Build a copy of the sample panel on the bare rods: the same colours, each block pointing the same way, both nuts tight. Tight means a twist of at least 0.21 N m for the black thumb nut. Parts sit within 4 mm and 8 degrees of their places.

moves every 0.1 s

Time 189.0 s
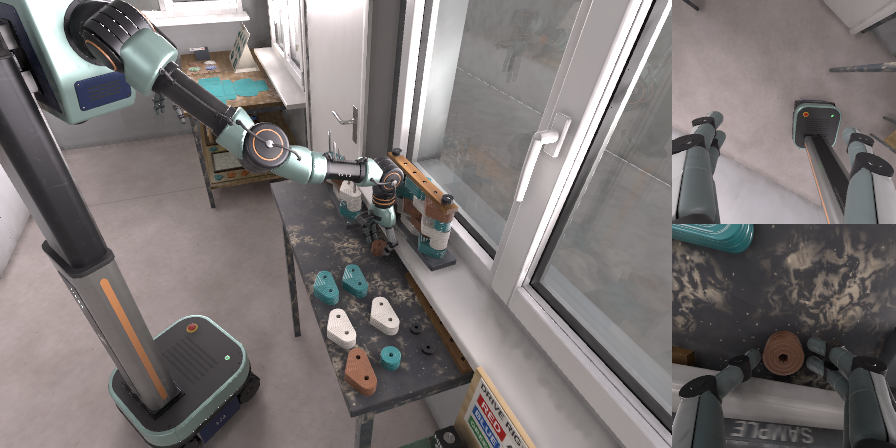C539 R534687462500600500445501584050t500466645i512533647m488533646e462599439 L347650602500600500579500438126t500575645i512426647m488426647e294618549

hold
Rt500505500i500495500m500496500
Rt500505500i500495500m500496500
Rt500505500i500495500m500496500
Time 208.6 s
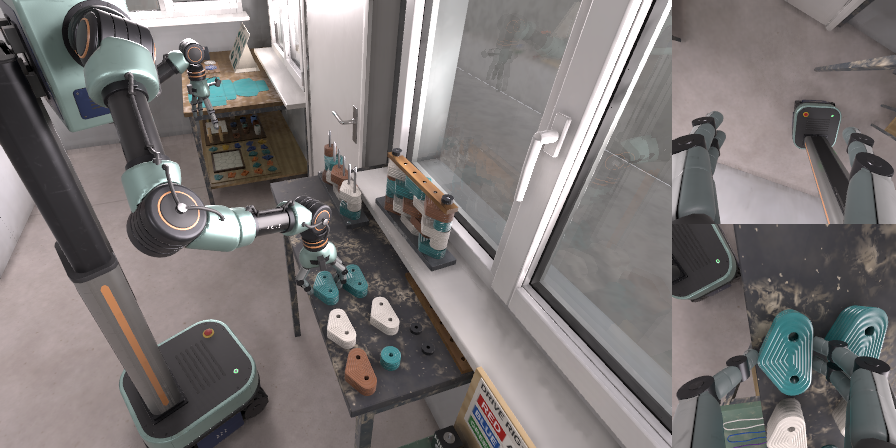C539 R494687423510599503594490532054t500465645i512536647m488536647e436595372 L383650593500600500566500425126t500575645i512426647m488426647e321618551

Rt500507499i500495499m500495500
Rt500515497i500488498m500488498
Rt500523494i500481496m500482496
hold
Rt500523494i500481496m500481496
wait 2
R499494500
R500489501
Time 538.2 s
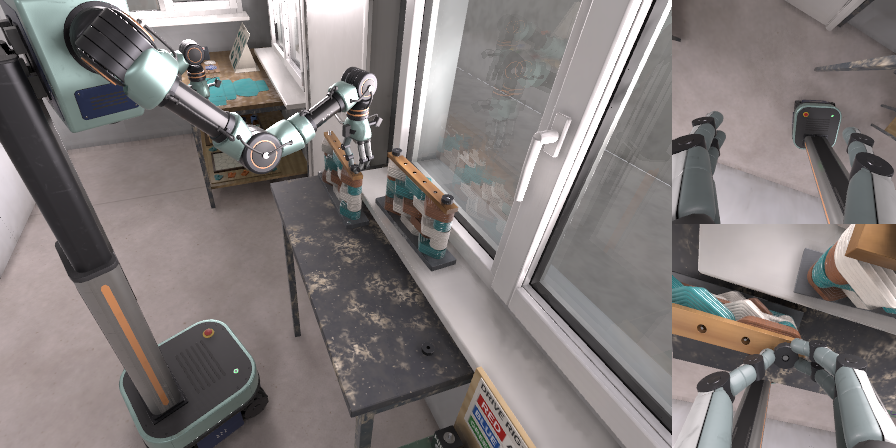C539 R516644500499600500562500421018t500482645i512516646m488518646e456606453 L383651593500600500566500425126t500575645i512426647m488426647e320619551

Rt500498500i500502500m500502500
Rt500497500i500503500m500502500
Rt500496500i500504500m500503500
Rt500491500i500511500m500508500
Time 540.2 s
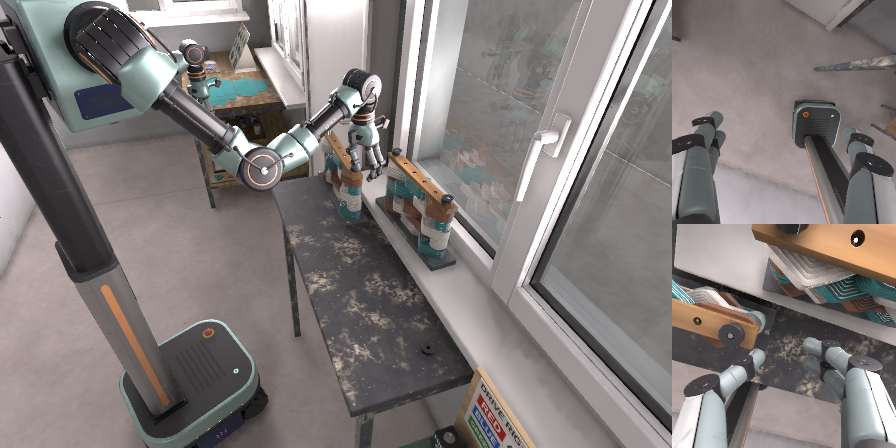C539 R522639482507600503565497424042t500470645i512529647m488529647e458608436 L383651593500600500566500425126t500575645i512426647m488426647e320619551

R512498450500497501500
R513498447500497501500
R513498446500498501500
R512498447499498501500
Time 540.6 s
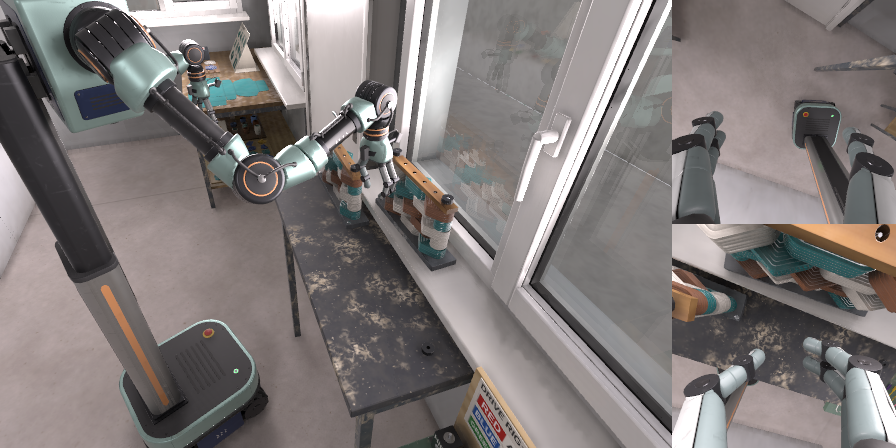C539 R528639460506600503568498426042t500470645i512529647m488529647e463603415 L383651593500600500566500425126t500575645i512426647m488426647e320619551

R512499449499497501500
R512499450499497501500
R512498451500498502500
R513497450500498502500
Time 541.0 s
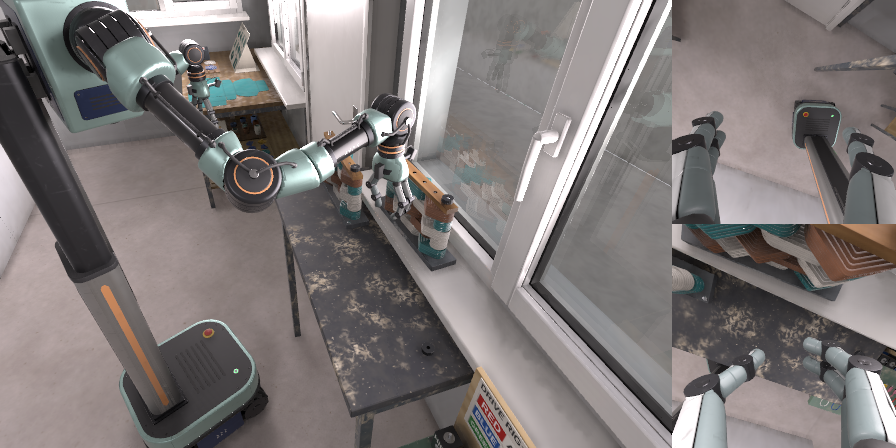C539 R534638439503600502571499429042t500470645i512529647m488529647e465594398 L383651593500600500566500425126t500575645i512426647m488426647e320619551

R513498450499498501500
R514498449499498501500
R513497451500498501500
R513497450
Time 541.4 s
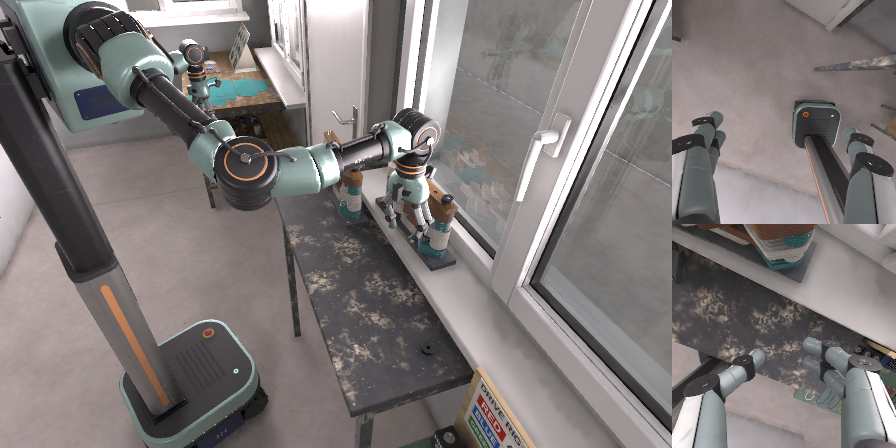C539 R540638418501600502573500431042t500470645i512529647m488529647e466583387 L383651593500600500566500425126t500575645i512426647m488426647e320619551

R512498450499499500500
R514497448499498501500
R515496449
R513496452
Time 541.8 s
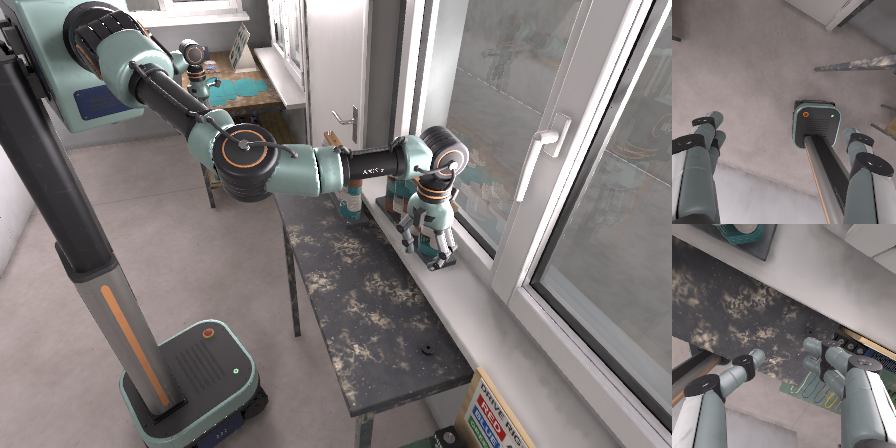C539 R546637399500600501574501433042t500470645i512529647m488529647e468577385 L383651593500600500566500425126t500575645i512426647m488426647e320619551

R511497457
R510498463
R509499471
R506499479
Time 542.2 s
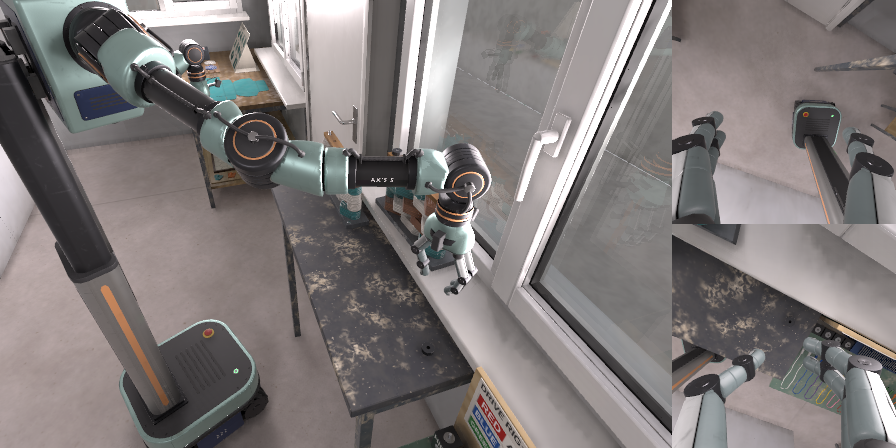C539 R552637381500600502574501433042t500470645i512529647m488529647e472574389 L383651593500600500566500425126t500575645i512426647m488426647e320619551

R504499485
R501499492
hold
R498498500
hold
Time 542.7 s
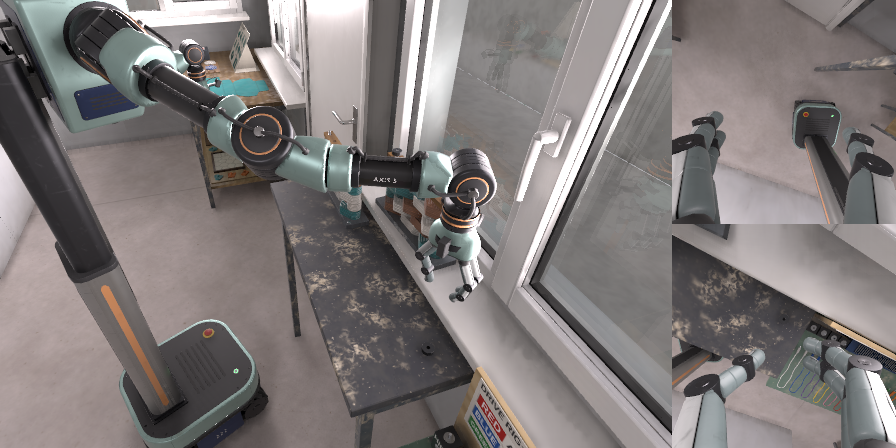C539 R553637378500600501574500433042t500470645i512529647m488529647e475572393 L383651593500600500566500425126t500575645i512426647m488426647e320619551

hold
hold
R497498501
R497498502
R497498502
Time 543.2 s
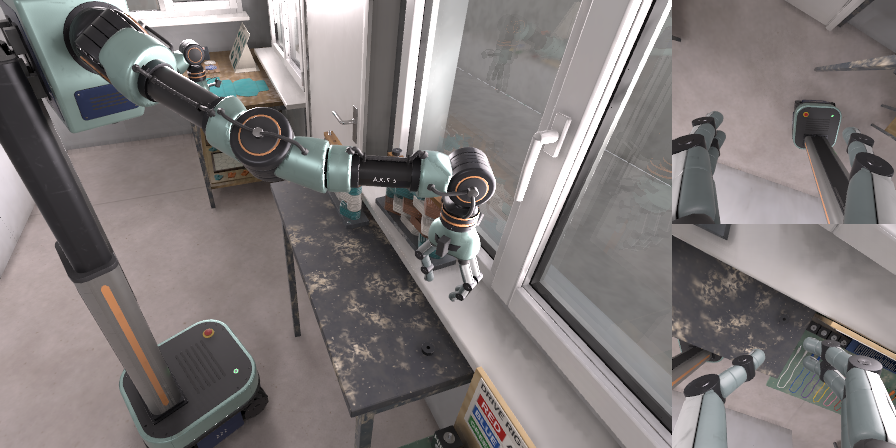C539 R553637379500600501574500433042t500470645i512529647m488529647e474573392 L383651593500600500566500425126t500575645i512426647m488426647e320619551

R497498501
hold
hold
R498499500 L498500500
R498503500e501504503 L498504500e501504500
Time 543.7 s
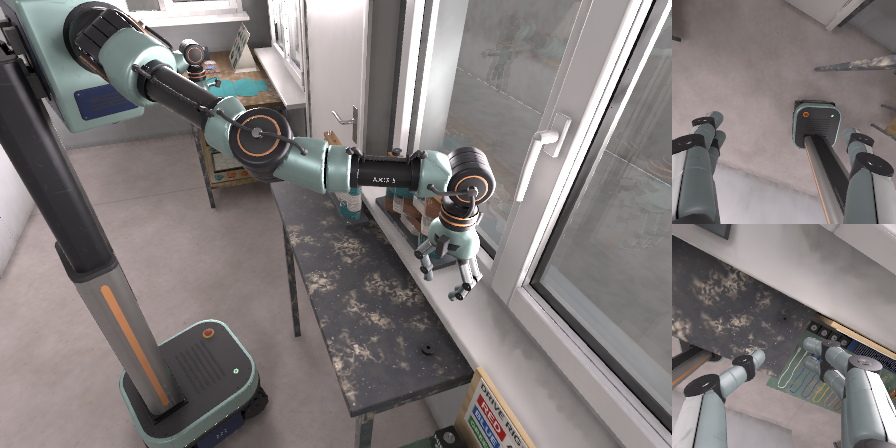C539 R553637379500600501574500433042t500470645i512529647m488529647e474573392 L383651593500600500566500425126t500575645i512426647m488426647e320619551

R498508501e501510502 L498509500e501510500
R498514501e501517502 L499515500e502517500
R498519500e501521502 L499520500e502521500
R498525500e501523503 L499525500e501523499
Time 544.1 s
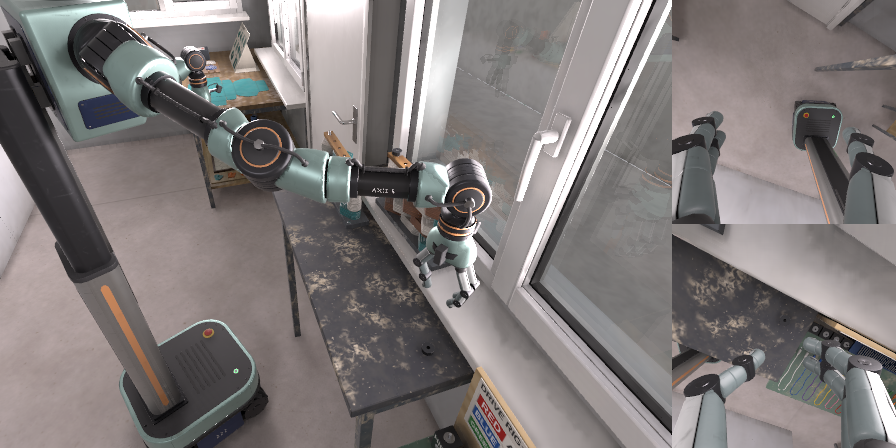C539 R553642379500600501574500433042t500470645i512529647m488529647e474579392 L383656593500600500566500425126t500575645i512426647m488426647e320625551

R498525500e501523504 L498526500e501522498
R498521500500499500500e501521503 L498523500e501521499
R498519500e501521502 L498521500e501521500
R498519500e500521501 L499520500e501521500
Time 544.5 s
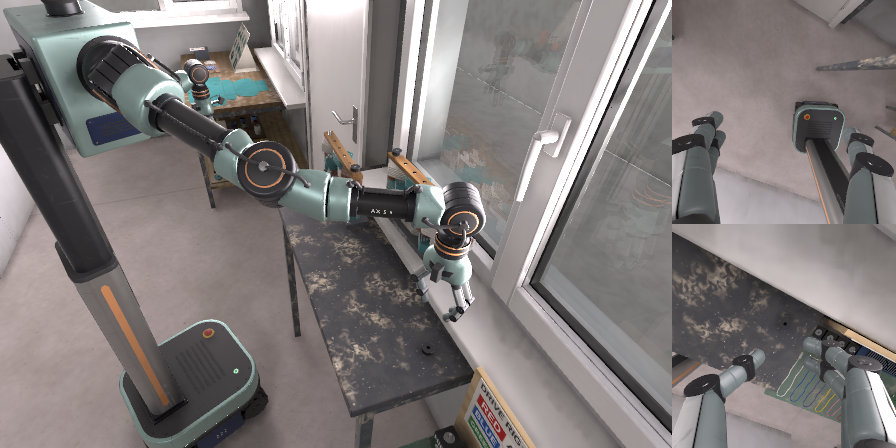C539 R553654379500600501575501433042t500470645i512529647m488529647e475588393 L383667593500600500566500425126t500575645i512426647m488426647e320634550

R498520500e500522501 L498521500e501521500
R498519500e500522500 L498520500e501522501
R498520500e500522501 L499521501e501522500
R498519500e500521501 L499520501e502521500
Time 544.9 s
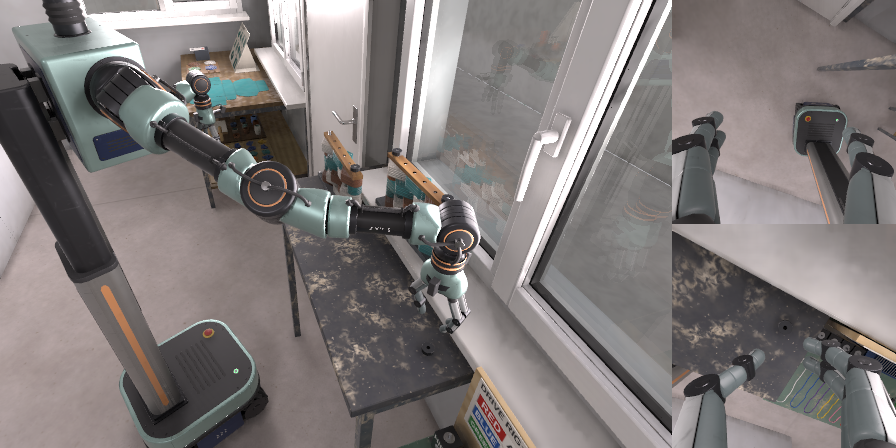C539 R553663379500600501574500433042t500470645i512529647m488529647e475597393 L383676593500600500566500425126t500575645i512426647m488426647e320643550

R498520501e500521501 L499521500e501521500
R498518501e500521501 L498519500e501521500
R498519500e500521501 L498520500e501521500
R498518500e501521501 L499520500e501521500
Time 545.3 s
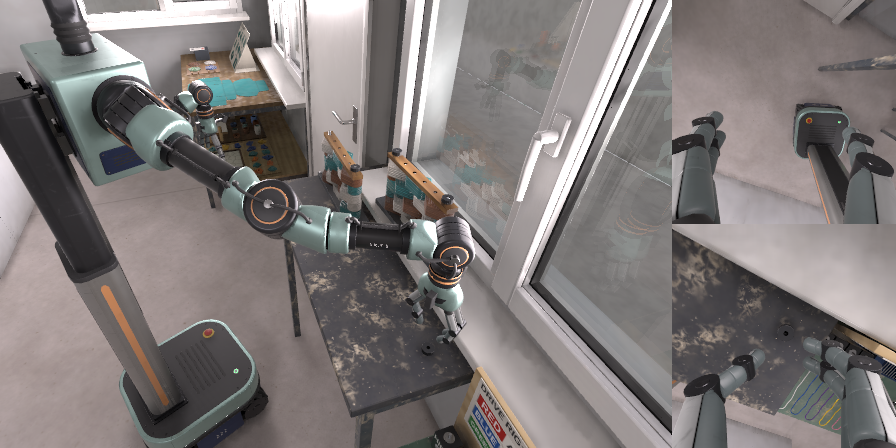C539 R553671379500600501574501433042t500470645i512529647m488529647e475606393 L383684593500600500566500425126t500575645i512426647m488426647e320652550

R499520500e501521501 L499521500e501522500
R499520500e501522501 L499521500e501522500
R498520500e500522500 L498520500e501522501
R498516500e499521498 L498517500e501521502
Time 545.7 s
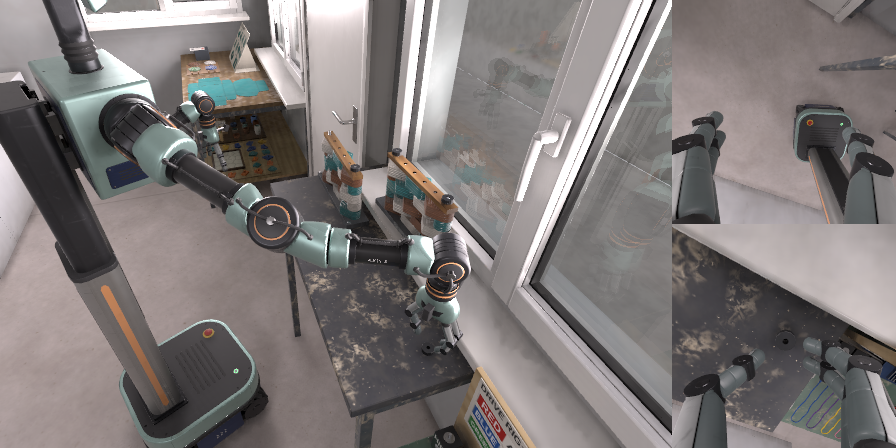C539 R553680379500600501574501433042t500470645i512529647m488529647e475615393 L383693593500600500566500425126t500575645i512426647m488426647e320661550

R498510500e499517498 L499512500e501517503
R498504500e500509499 L499505500e502509502
hold
hold
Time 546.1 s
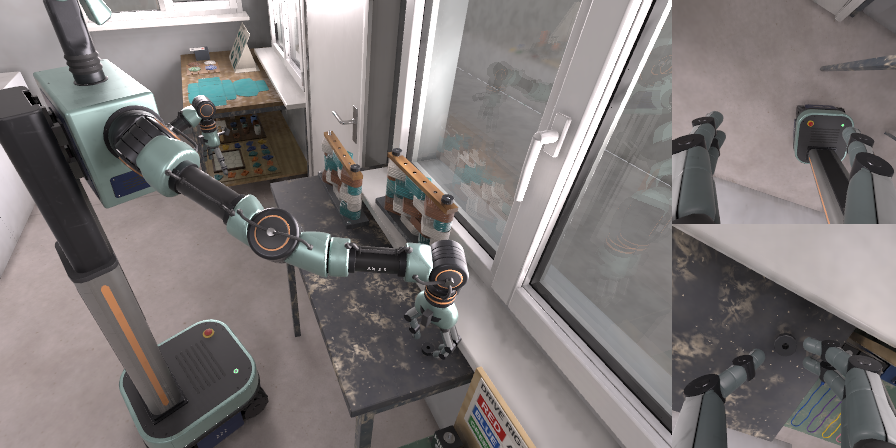C539 R553684379500600501574500433042t500470645i512529647m488529647e474620392 L383697593500600500566500425126t500575645i512426647m488426647e320666551

hold
R498499501
hold
R499501501
R499503501
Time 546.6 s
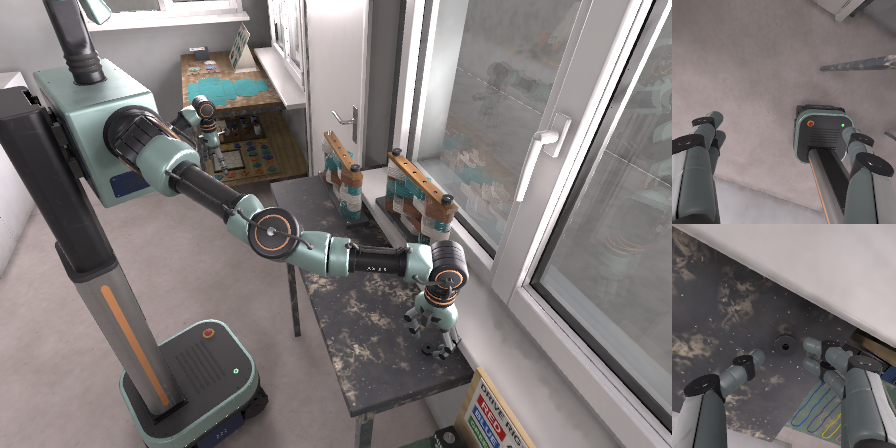C539 R553684379500600501574500433042t500470645i512529647m488529647e474620392 L383698593500600500566500425126t500575645i512426647m488426647e321666551

R499506502
R500507502499500500500
R500507501
R499506501
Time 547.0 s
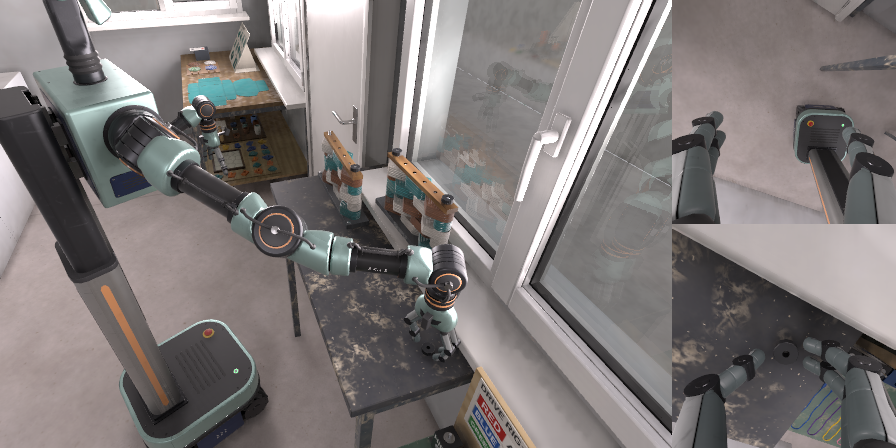C539 R553688379500600500574500433042t500470645i512529647m488529647e476620395 L383698593500600500566500425126t500575645i512426647m488426647e321666551

R498504500
R498502499
hold
R499499500
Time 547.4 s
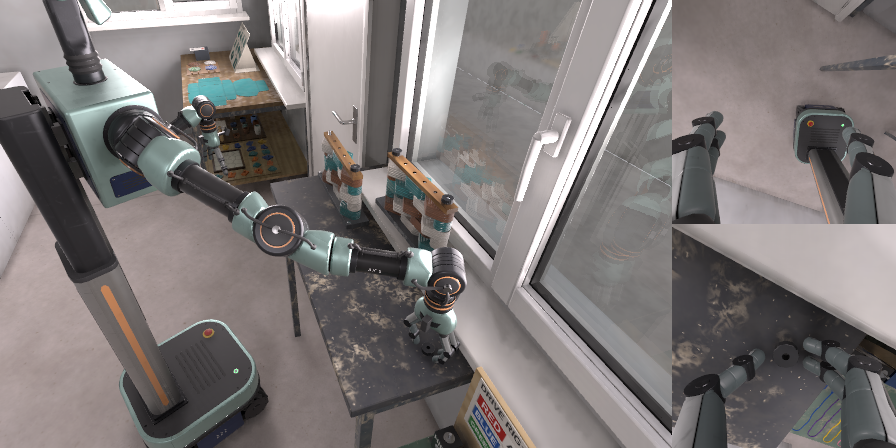C539 R553689379500600500574500433042t500470645i512529647m488529647e476620396 L383698593500600500566500425126t500575645i512426647m488426647e320666551

hold
hold
Rt500502500i500498500m500498500
Rt500505500i500495500m500495500
Ri500495500
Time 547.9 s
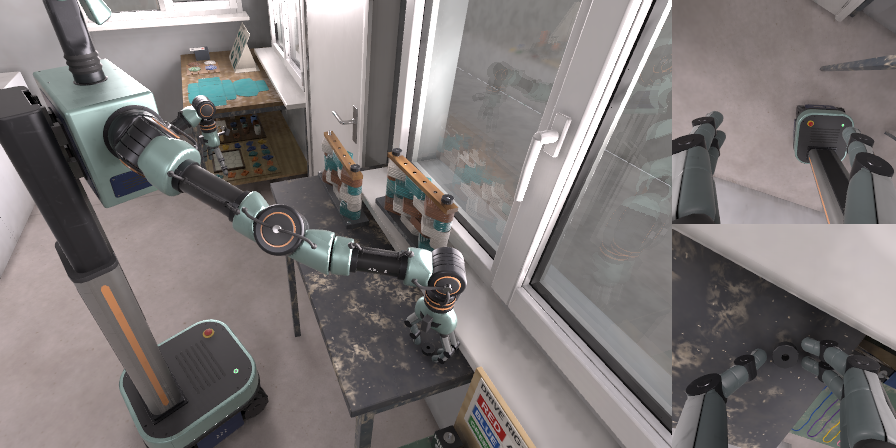C539 R553689379500600500574500433036t500473645i512526647m488526647e476620396 L383698593500600500566500425126t500575645i512426647m488426647e320666551

Rt500505500i500495500m500495500
Rt500505500i500495500m500495500
Rt500505500i500495500m500495500
Rt500505500i500495500m500495500
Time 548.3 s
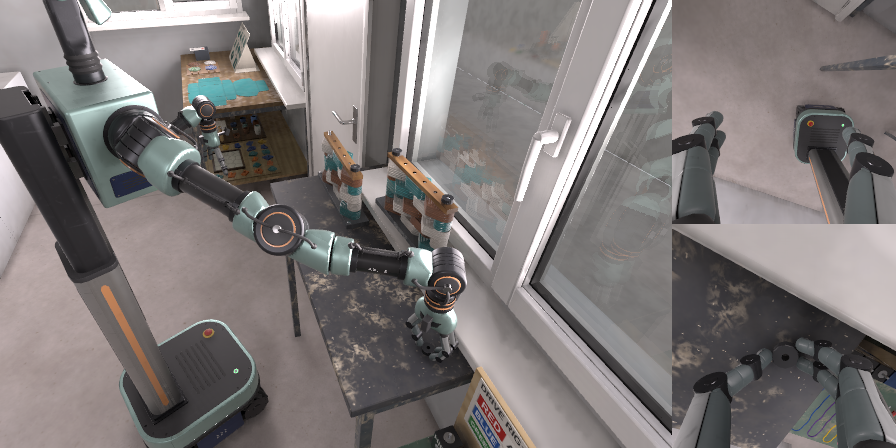C539 R553689379500600500574500433025t500478645i512521647m488521647e476620396 L383698593500600500566500425126t500575645i512426647m488426647e320666551

Rt500505500i500495500m500495500
Rt500499500i500494500m500499500
Rt500503499i500497499m500498499
Rt500509497i500495498m500494498
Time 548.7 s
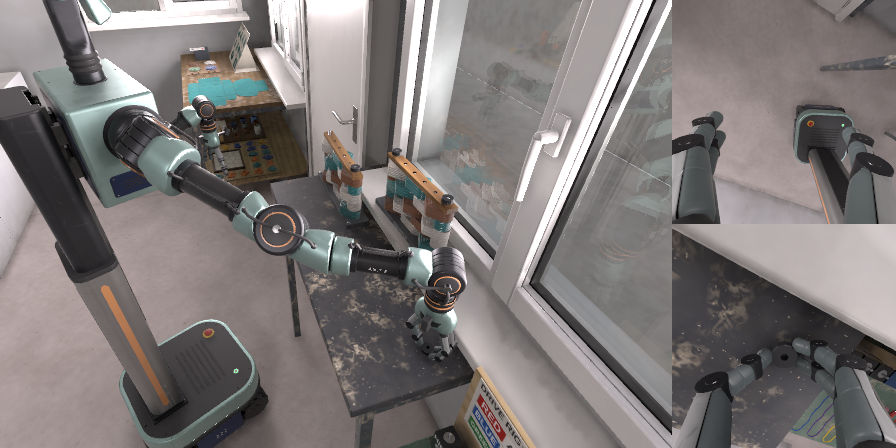C539 R553689379500600500574500433022t500479646i512518647m488519647e476620396 L383698593500600500566500425126t500575645i512426647m488426647e321666551

Rt500513495i500494497m500492497
Rt500510497m500494498
Ri500492497m500492498
R498497501t500509497 L498498500
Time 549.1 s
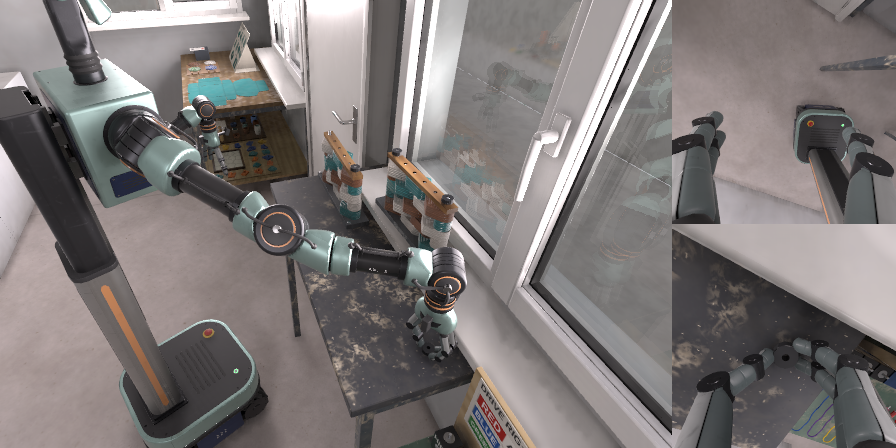C539 R553689379500600500574500433020t500481645i512518646m488518646e476620396 L383698593500600500566500425126t500575645i512426647m488426647e321666551

R498492500e500494501 L498493500e501493500
R498486500t500510496e501486502 L499487501e501487500
R498480500e501481502 L499482501e502481499
R498476501t500511496m500492497e500479500 L499477500e501479500
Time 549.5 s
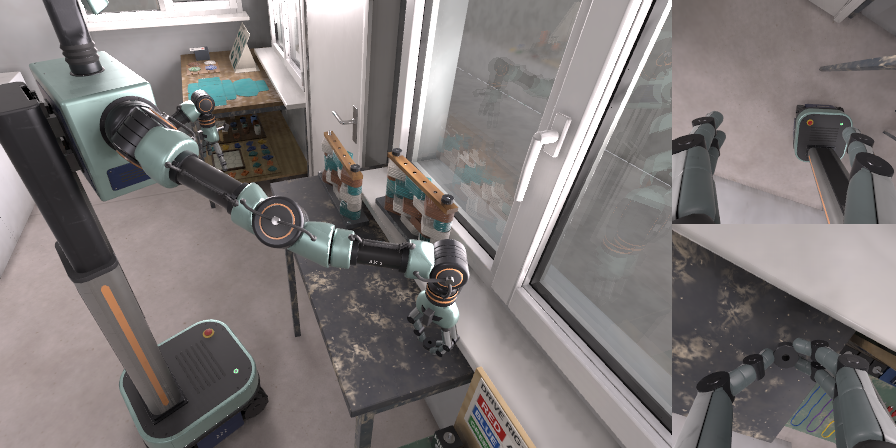C539 R553684379500600500574500433019t500481645i512518646m488518647e476615396 L383693593500600500566500425126t500575645i512426647m488426647e320661551

R498472500i500491497m500491497e499478498 L498473500e501478502
R498472500e499478498 L498473500e501478502
R498475500e500478500 L499476500e501478501
R497477500e501478501 L499478500e502479500
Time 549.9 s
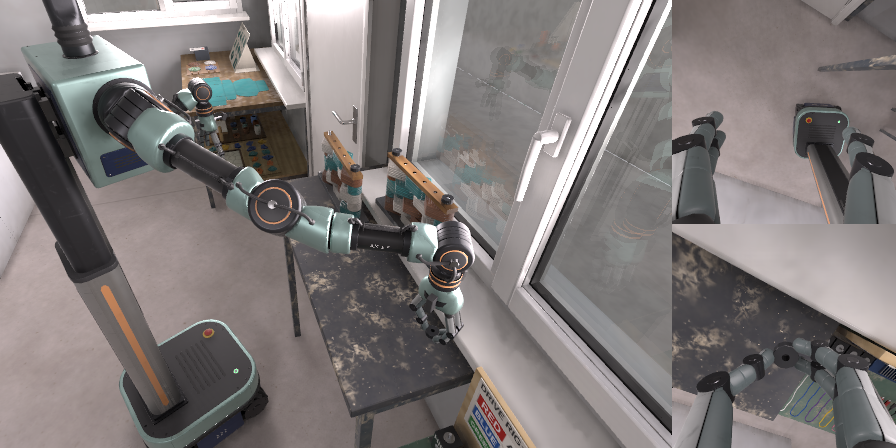C539 R553674379500600500574500433019t500482645i512518646m488518647e476606395 L383682593500600500566500425126t500575645i512426647m488426647e320652552

R498477501t500511496e501478501 L499478500e501478500
R498477500e500478501 L498478500e501478500
R498477500e500478501 L498478500e501478500
R498476500e500478501 L498478500e501478500
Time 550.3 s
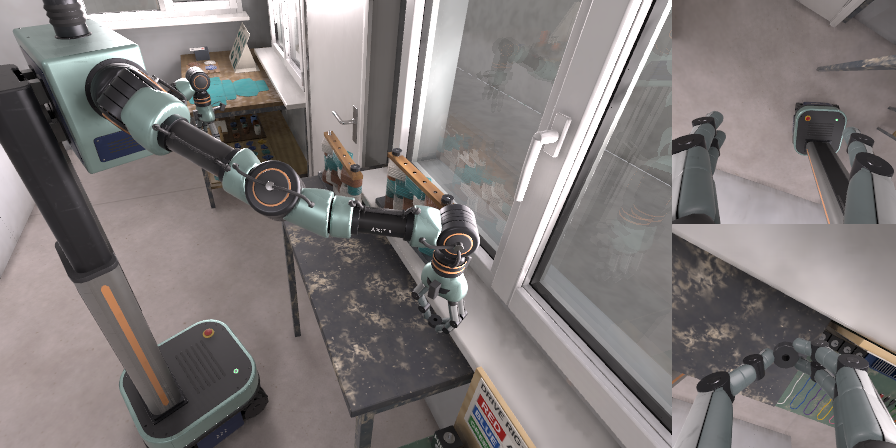C539 R553663379500600500574500433019t500482645i512518646m488518647e476597395 L383672593500600500566500425126t500575645i512426647m488426647e321642552

R498476500t500512496m500490497e501478501 L498478500e501479500
R498477501i500490497e501479501 L498478500e501479500
R498478500e500479501 L499479500e501479500
R498479500e501479501 L499480500e502480499
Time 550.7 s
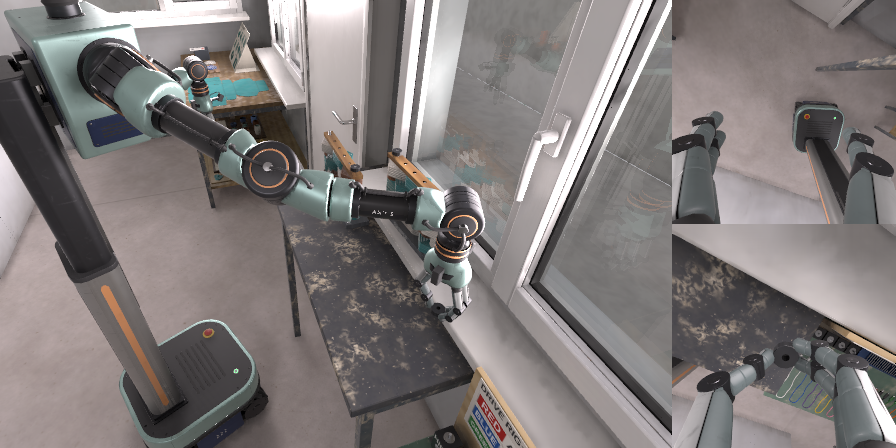C539 R553654379500600500574500433019t500481645i512518646m488518647e476588395 L383663593500600500566500425126t500575645i512426647m488426647e320633552

R498479500e501479501 L499480500e501480499
R498478501e501479501 L498479500e501479500
R497477501e500479501 L498478500e501479500
R497479500e501479502 L498480500e501479499
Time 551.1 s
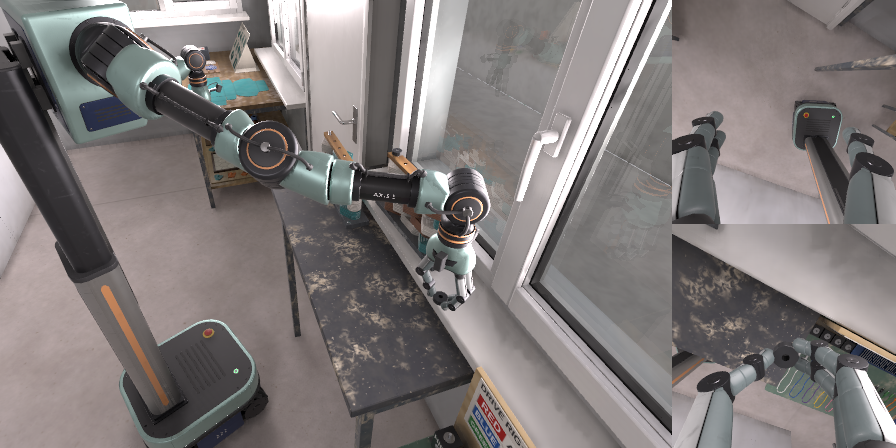C539 R553646379500600500574500433019t500481645i512517646m488518647e476579395 L383654593500600500566500425126t500575645i512426647m488426647e320625552

R498482500e502478504 L498484500e501479497
R498490501e502486504 L498491500e501487498
hold
R498498500
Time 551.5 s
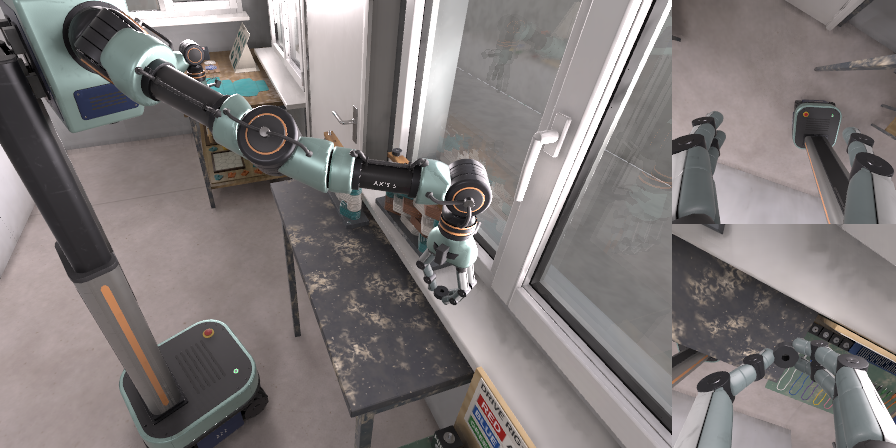C539 R553643379500600500574500433019t500481645i512517646m488518647e476573396 L383651593500600500566500425126t500575645i512426647m488426647e320619551

hold
hold
R498497500
R498497501500499500500
R497497504500497500500
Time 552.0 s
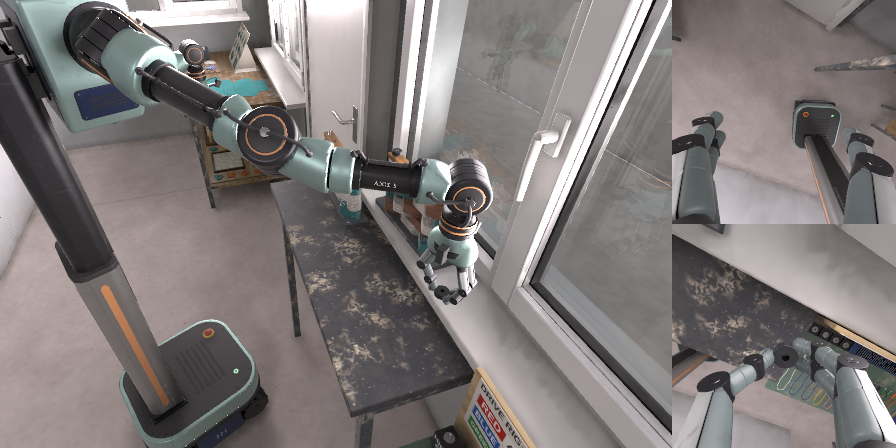C539 R553642379500600500575500434019t500481645i512517646m488518647e476573396 L383651593500600500566500425126t500575645i512426647m488426647e320619551

R495497510500494499500
R492496514500490499500
R489494519500487500500
R488493524501484500500
